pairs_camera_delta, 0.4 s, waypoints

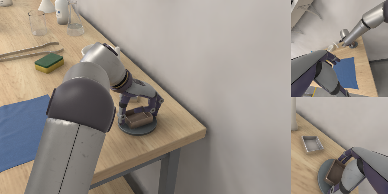R -23 54 920, -4 82 58, 86 -26 44, 90, tips 16 -2 137, 27 104 138, 6 104 138, -11 30 87. L -368 -13 548, -4 82 58, -49 49 -73, 106, tips 17 12 136, 28 -115 137, 5 -116 138, -18 -116 134. Camera 606, 4 -82 -58

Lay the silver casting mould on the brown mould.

R: position x=+1 y=-2 z=-3 grip=+3 thumb thumb_x=+0 thumb_y=+0 thumb_z=+0 index index_x=+0 index_y=+2 index_z=+0 middle middle_x=+0 middle_y=+2 middle_z=+0 ring ring_x=+0 ring_y=+0 ring_z=+0 | L: position x=+0 y=+0 z=+0
